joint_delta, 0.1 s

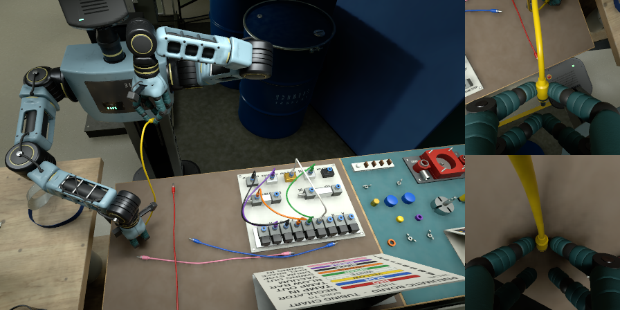R joints 81 6 -89 68 79 -94 27, 508 -12 890, -1 -13 -99, 82 57 -9, 14, tips 19 -15 132, 19 15 132, -19 14 131, -19 -14 131. L joints 132 46 -77 122 -49 103 -30, 290 118 1209, 14 -7 -99, -43 -90 0, 6, tips 19 11 130, 19 -11 131, -19 -6 130, -19 5 130. Torso joints 684. Base. Camera 853 233 1786, -56 11 -82, 16 99 3

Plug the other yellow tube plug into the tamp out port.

R499498500499500500501501t500500500i500500500m500500500r500499500 L500500500500500500500494t500490495i500516493m500514493r500486493 B500500500
